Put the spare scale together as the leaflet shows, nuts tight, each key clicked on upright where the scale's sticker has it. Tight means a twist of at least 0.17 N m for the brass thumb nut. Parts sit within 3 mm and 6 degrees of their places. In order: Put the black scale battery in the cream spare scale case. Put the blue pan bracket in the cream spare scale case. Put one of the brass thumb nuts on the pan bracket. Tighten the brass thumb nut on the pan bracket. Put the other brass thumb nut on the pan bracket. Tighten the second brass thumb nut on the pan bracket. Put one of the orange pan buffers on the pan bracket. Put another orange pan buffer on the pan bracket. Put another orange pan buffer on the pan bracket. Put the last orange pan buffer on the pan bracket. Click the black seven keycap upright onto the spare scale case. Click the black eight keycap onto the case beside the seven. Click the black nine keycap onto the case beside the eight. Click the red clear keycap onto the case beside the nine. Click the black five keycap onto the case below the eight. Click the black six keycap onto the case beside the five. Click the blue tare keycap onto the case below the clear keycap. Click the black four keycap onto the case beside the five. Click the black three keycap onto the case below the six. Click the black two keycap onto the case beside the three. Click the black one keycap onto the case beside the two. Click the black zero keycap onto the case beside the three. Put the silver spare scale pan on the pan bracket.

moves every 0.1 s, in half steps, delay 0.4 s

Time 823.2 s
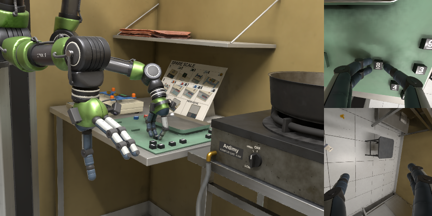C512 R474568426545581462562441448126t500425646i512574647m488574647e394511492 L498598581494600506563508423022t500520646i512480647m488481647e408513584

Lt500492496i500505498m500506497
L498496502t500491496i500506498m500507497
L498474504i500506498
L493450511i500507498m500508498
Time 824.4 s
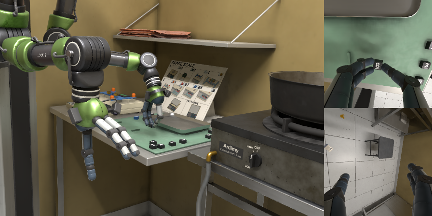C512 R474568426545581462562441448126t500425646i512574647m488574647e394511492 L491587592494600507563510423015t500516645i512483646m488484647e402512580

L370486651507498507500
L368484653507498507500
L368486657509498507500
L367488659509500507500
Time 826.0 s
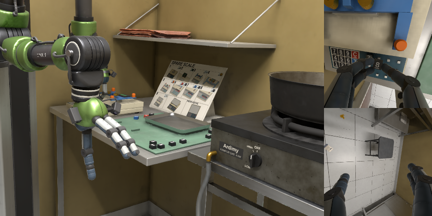C512 R474567426545581462562441448126t500425646i512574647m488574647e394511492 L423582675487598515564520426011t500514644i512483646m488488646e424514592

hold
Lt500496499m500501500
hold
hold
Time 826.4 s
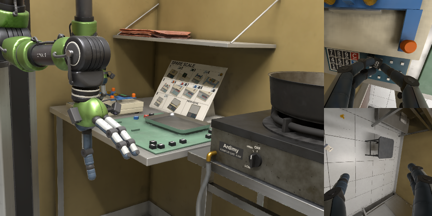C512 R474568426545581462562441448126t500425646i512574647m488574647e394511492 L422584676489599512564517425009t500513645i512485646m488490645e423514596

L500498496499482496500m500501500
L501498492495466493500
L501498490493456491500
L501498490493456491500
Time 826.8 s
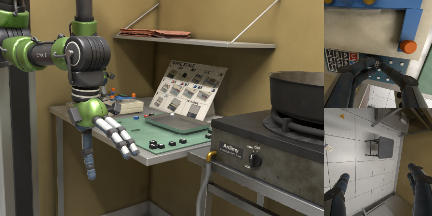C512 R474568426545581462562441448126t500425646i512574647m488574647e394511492 L423585675489599511564516425008t500513645i512485646m488490645e423514597

L501498492495466493500
L500498496497476496500
L498500498498486498500
hold
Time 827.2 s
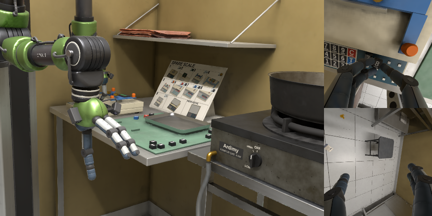C512 R474568426545581462562441448126t500425646i512574647m488574647e394511492 L423585675491599507576512436009t500513645i512484646m488491645e423514597

L498500498500496498500
hold
hold
Li500508497
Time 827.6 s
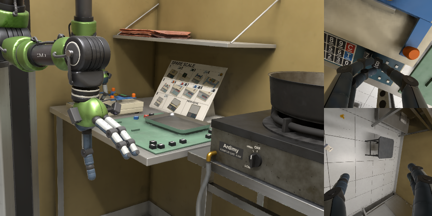C512 R474568426545581462562441448126t500425646i512574647m488574647e394511492 L423585674493600504584509447010t500514645i512483646m488491645e423514596

hold
hold
L498502500
L498506500500500502500
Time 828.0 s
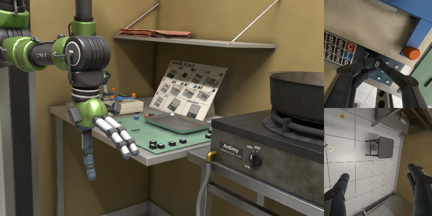C512 R474568426545581462562441448126t500425646i512574647m488574647e394511492 L423585674493600504585508447010t500514645i512483646m488491645e423514596

L496510500
L498512500
L498514500
L500514500
